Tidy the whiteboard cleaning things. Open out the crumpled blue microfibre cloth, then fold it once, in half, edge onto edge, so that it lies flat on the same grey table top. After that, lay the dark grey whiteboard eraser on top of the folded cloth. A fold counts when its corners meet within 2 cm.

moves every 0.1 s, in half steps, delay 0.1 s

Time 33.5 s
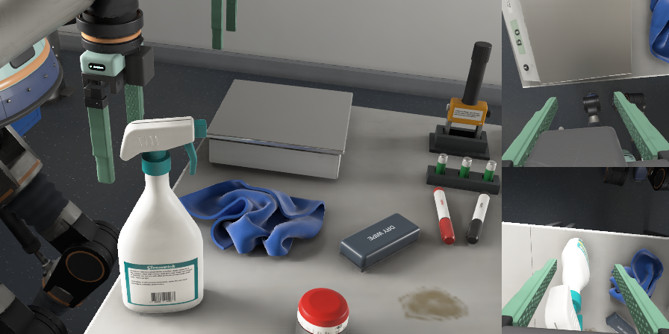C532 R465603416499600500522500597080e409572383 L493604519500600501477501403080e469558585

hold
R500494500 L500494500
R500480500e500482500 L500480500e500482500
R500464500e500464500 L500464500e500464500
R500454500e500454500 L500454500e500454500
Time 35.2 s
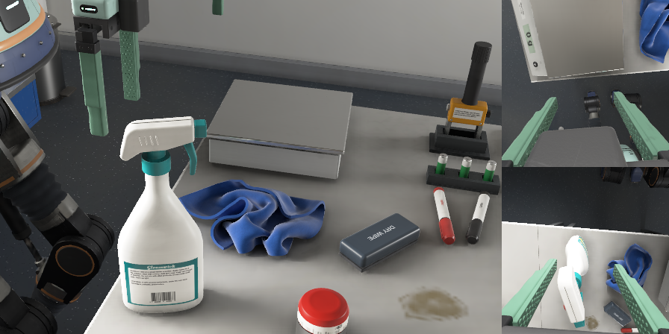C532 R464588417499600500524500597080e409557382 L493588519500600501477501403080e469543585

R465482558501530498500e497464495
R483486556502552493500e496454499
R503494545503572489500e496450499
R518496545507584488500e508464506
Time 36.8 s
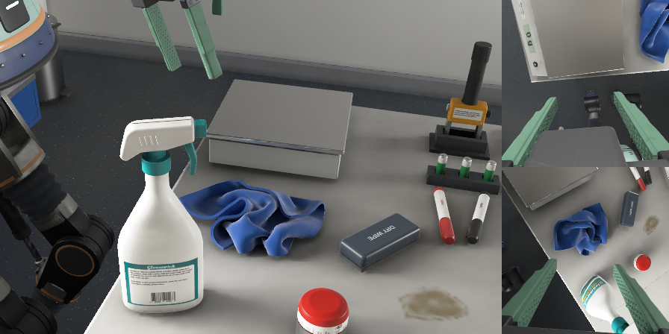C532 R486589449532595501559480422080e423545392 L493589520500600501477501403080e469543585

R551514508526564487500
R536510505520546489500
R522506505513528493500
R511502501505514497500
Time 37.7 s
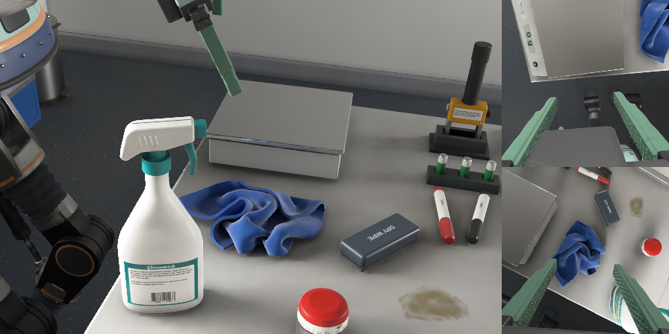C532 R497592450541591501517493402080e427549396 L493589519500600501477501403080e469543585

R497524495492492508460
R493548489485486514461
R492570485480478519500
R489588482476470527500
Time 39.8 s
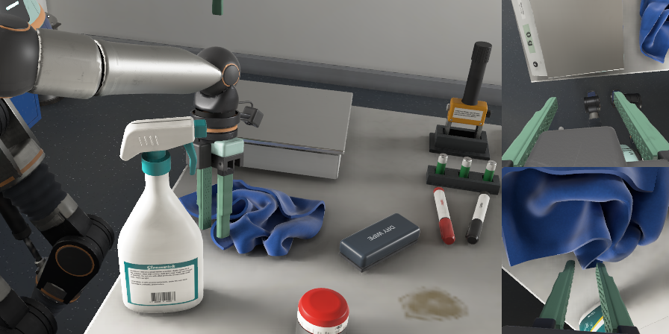C532 R491648439500597476569483430030e437569413 L493589519500600501477501403080e469543585

hold
hold
hold
hold
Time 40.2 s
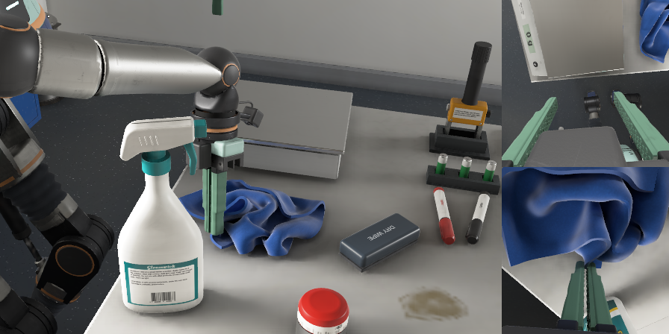C532 R491648439500597476569483430003e437569413 L493589519500600501477501403080e469543585

hold
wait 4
R491492498
R480484495501500498500
R462482489506498490500
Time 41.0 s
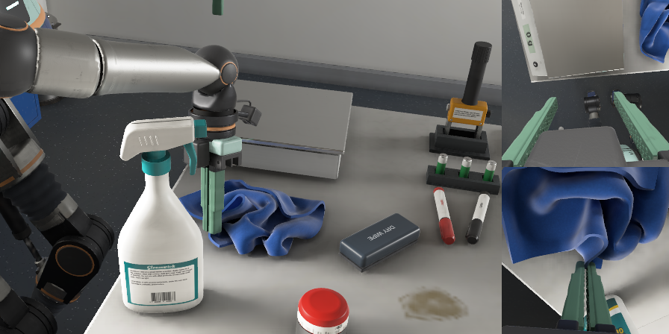C532 R490647439500597476569483430003e436569412 L493589520500600501477501403080e469543585

R445484485507498488500
R434488482509498487500
R432496482509498487500
R441510488508500490500
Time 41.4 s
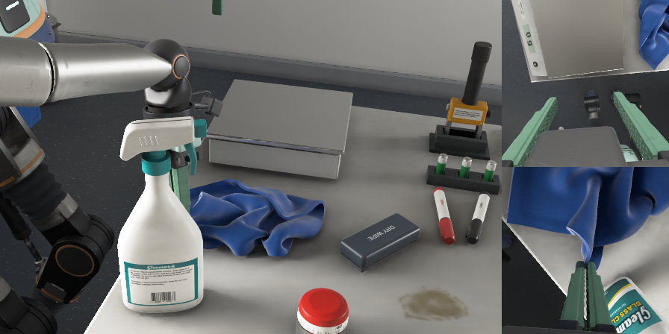C532 R478644436510598482569480430003e427566398 L493589520500600501477501403080e469543585

R459520492504500493500
R480526495
R498526499
R502518501
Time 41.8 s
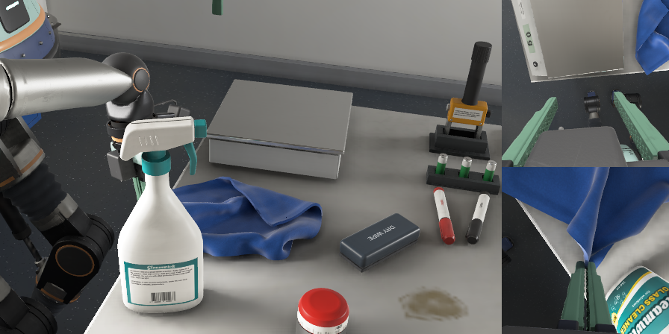C532 R470648434514598485568479430003e418568391 L493589519500600501477501403080e469543585

hold
R500500500
hold
R500500498500500500527
hold
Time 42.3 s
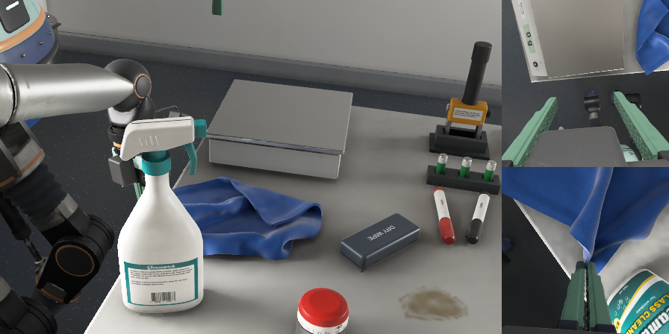C532 R471650435514598484568479430003e419569391 L493589519500600501477501403080e469543585

hold
hold
hold
hold
hold
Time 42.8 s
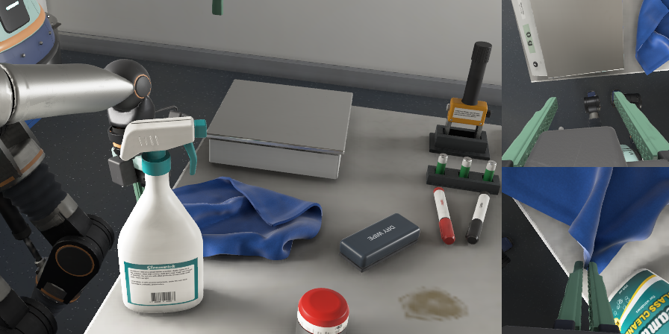C532 R470650434514598485568479430011e419569391 L493589519500600501477501403080e469543585

hold
hold
hold
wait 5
R499488502
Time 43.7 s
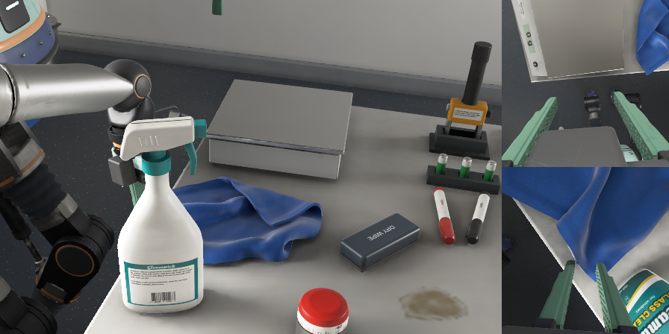C532 R470650434514598484568479430030e419569391 L493589520500600501477501403080e469543585

R499474502
R497452505e500472492
R498434507502500500540
R505420511503504497540
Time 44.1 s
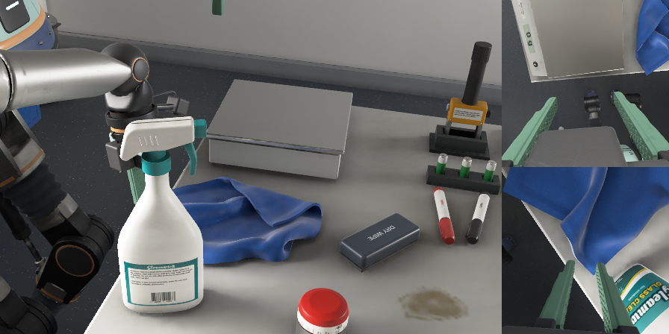C532 R470642435515598485568479430030e419566390 L493589519500600501477501403080e469543585

R512418516505510495540
R528412522510520489540
R542410529514528482532
R551408530517532479500
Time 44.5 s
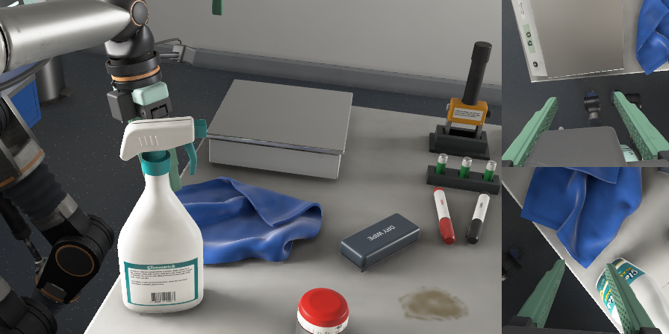C532 R475624439520597488558479422062e419559389 L493589519500600501477501403080e469543585

R551412530518532481500
R551410532520530483500
R551410532520530483500e518468514
R547420530518526483500e516472515
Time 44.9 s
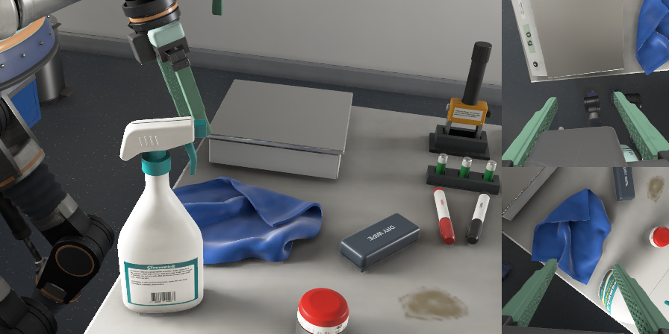C532 R485606445530595495538483409080e422553391 L493589519500600501477501403080e469543585

R541428525517524485500e514476513
R527452518514516490500
R517468510509510494500
R509486504
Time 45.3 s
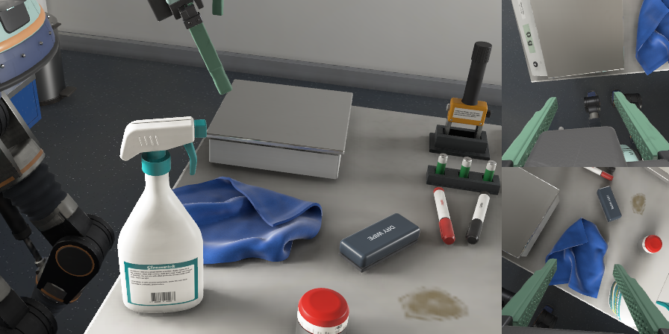C532 R493591450540592501519493402080e426548394 L493589520500600501477501403080e469543585

hold
R500502500500500500500
hold
R500502500500500500460
R505510497498498499500
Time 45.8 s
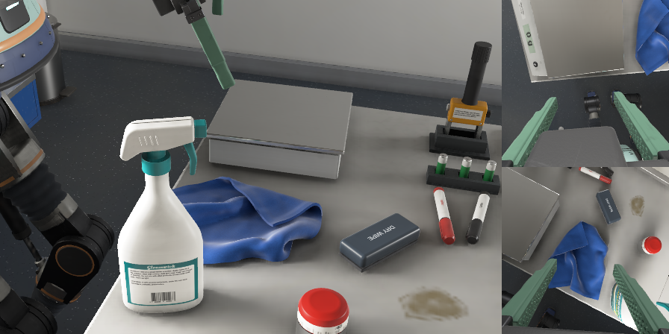C532 R494590451540591501518493402080e426548395 L493589519500600501477501403080e469543585

R513526493492496500500
R523548486484492502500
R532568480478488501500
R539584476473486501500
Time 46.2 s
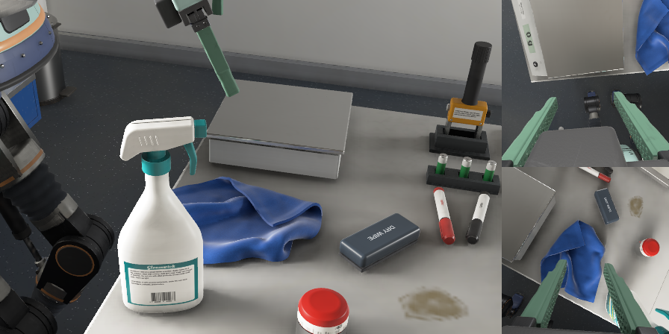C532 R497596449540592497521487403048e428549396 L493588519500600501477501403080e469543585

R543592473471486501500
R545596472470484503500
R544596470470484503500
R542594471470484505500
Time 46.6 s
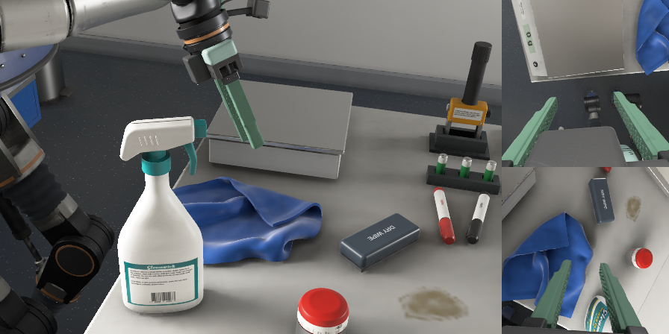C532 R506615444539590482532468411040e433556403 L493589519500600501477501403080e469543585

R539588474472486505500
R532582480482490502500
R525572485492494500500
R517560487
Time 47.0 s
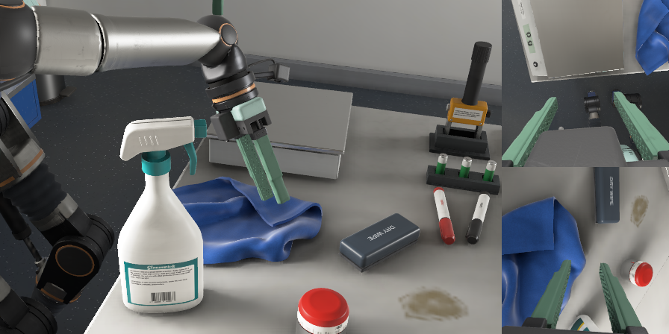C532 R514635438538587470542454422040e437564412 L493589520500600501477501403080e469543585

R512550491
R507536494
R505524497
R502512500
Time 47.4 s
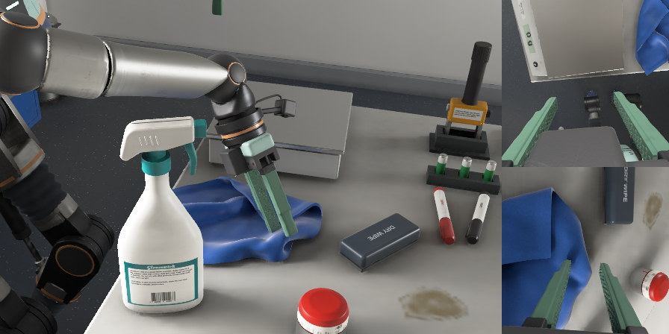C532 R517646436539587469543453423040e438570416 L493589519500600501477501403080e469543585

hold
R500500500
hold
R500500500500502500460
hold
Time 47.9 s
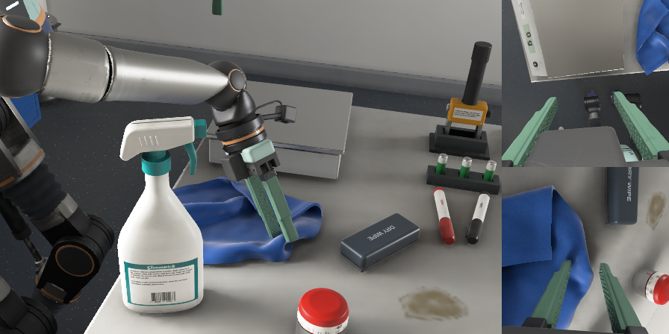C532 R517647436539587469543453423040e438571416 L493589519500600501477501403080e469543585

R500500500
hold
hold
hold
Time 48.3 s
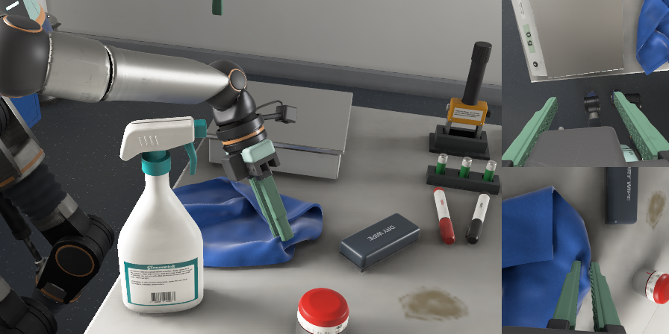C532 R517647436539587469542453422009e438571417 L493589519500600501477501403080e469543585

hold
hold
hold
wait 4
R500490498
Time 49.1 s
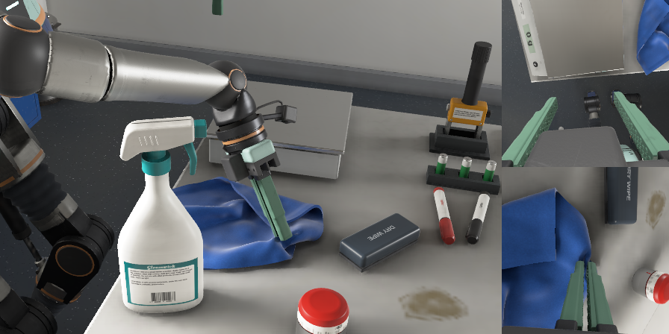C532 R517647436539587469542453422004e438571417 L493589519500600501477501403080e469543585

R500478498500498500500
R499462494
R497450488500500502500
R499452471496510507500
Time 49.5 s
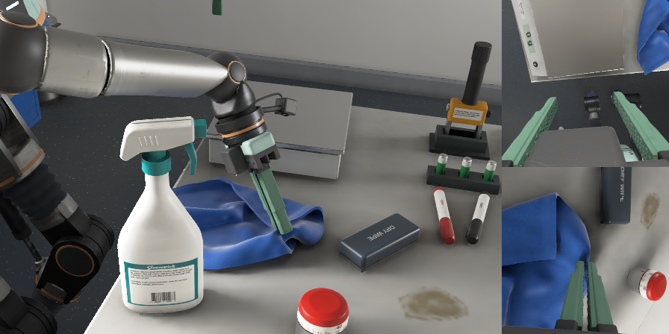C532 R517643435539587469543453423004e438568414 L493589519500600501477501403080e469543585

R502466458493518512500
R508478451489522513500
R507488447487524514500
R506492457488520511500
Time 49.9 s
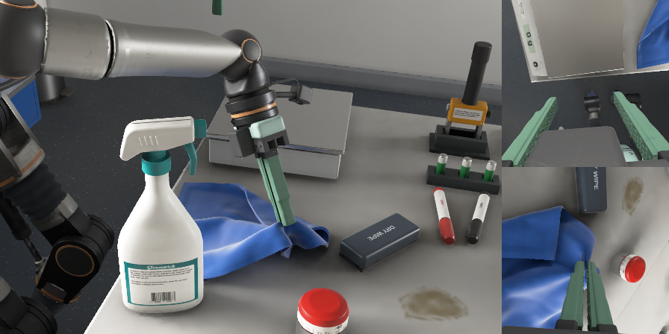C532 R518635427529587461538452421004e440564416 L493589520500600501477501403080e469543585

R503494472491514506500
R502496485
hold
hold
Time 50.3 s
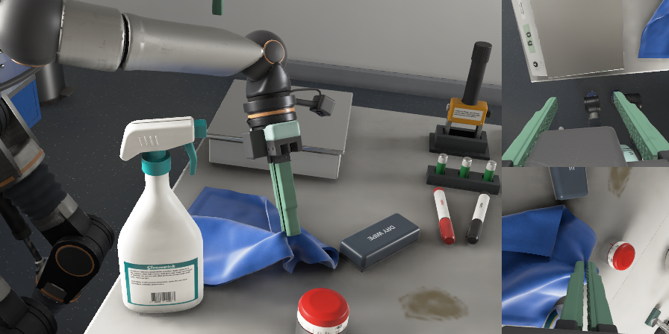C532 R519634420520586453532449420004e442564423 L493589520500600501477501403080e469543585

hold
hold
R494490508
R486484518
R475496531508500498500
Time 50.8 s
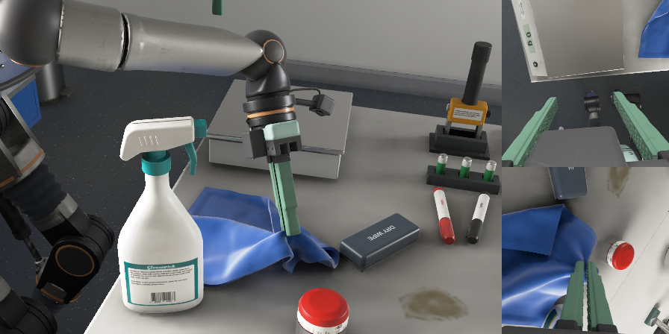C532 R518633421520586453532449420004e442563422 L493589519500600501477501403080e469543585

R465516542516500498500
R465534540520498497500
R468546537519496495500
R475548531512498497500
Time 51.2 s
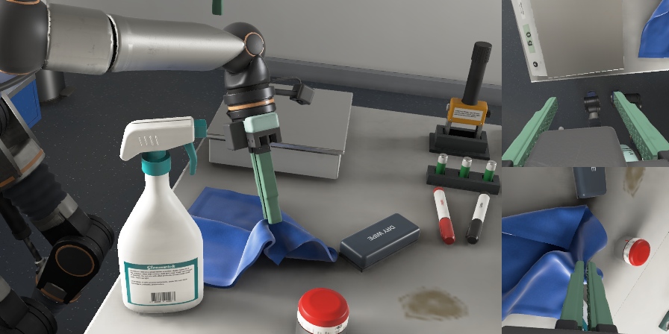C532 R512635429522590461532456416004e439564415 L493589519500600501477501403080e469543585

R478548528
R483540523
R485532516
R492516508
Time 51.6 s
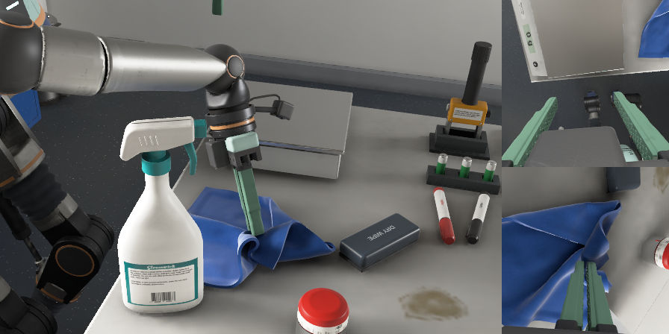C532 R507645435524591466532460414004e437569414 L493589520500600501477501403080e469543585

R497506503
hold
hold
hold
R500500500500500500522
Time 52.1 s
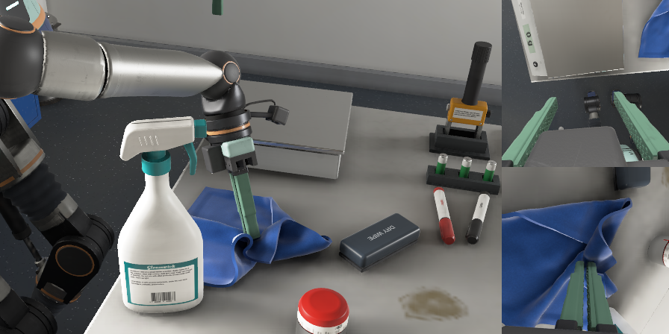C532 R506647436524591466532460414004e437570414 L493589519500600501477501403080e469543585

hold
hold
hold
hold
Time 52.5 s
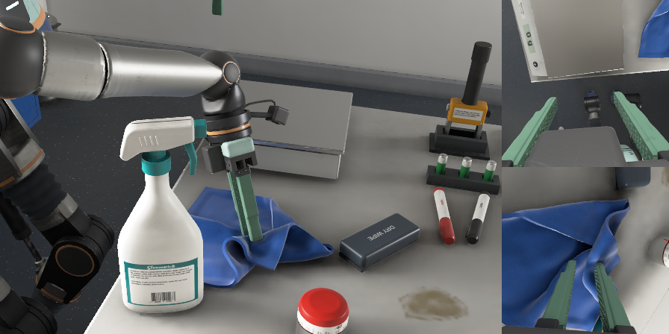C532 R506647436524591466532460414026e437570414 L493589519500600501477501403080e469543585

hold
hold
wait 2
R499488502
R497472505
